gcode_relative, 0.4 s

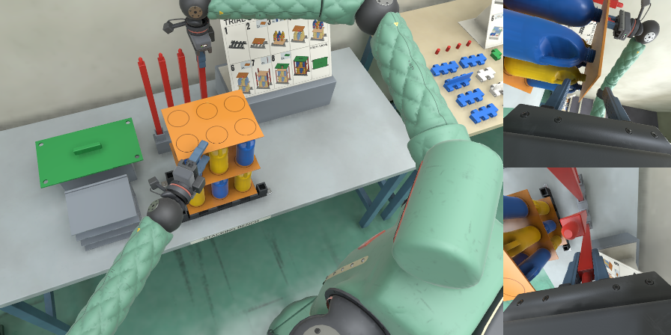R 896 -171 1120, 0 0 -100, 91 -42 0, 20. L 635 50 1106, 35 -94 0, 1 0 100, 60. Base. Camera 149 414 1997, 34 -40 -85, -71 -70 4

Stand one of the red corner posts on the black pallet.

T1 G91 G1 X-1.9 Y0.4 Z29.5 A0.0 B0.0 C0.0 S0.0
T2 G91 G1 X-13.0 Y60.9 Z7.3 A0.2 B-4.1 C-3.7 S60.2
M100 (base) 0.1 -0.1 -0.1
